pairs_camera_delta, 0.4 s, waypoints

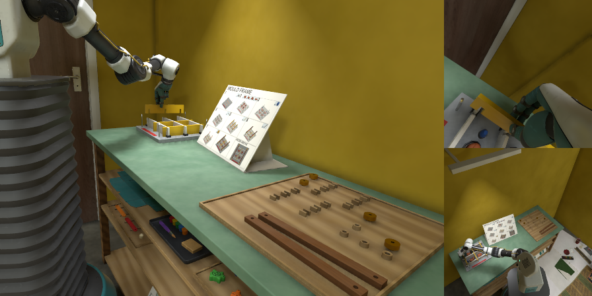R -328 -228 1547, -5 96 27, -55 -25 80, 2, tips 14 38 124, 22 55 125, 5 55 126, -10 43 56, -20 38 55. Base. Camera 1126, 5 -96 -27

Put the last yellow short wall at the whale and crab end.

position x=-3 y=+15 z=+4 rotation rx=+1.9 ry=-1.1 rz=-1.2 grip=-2 thumb thumb_x=+2 thumb_y=+24 thumb_z=-10 index index_x=-2 index_y=-12 index_z=-5 middle middle_x=+0 middle_y=-13 middle_z=-6 ring ring_x=-1 ring_y=-1 ring_z=+0 little little_x=+1 little_y=+0 little_z=+0 | base forward=+0 left=+0 turn_left=+0.0
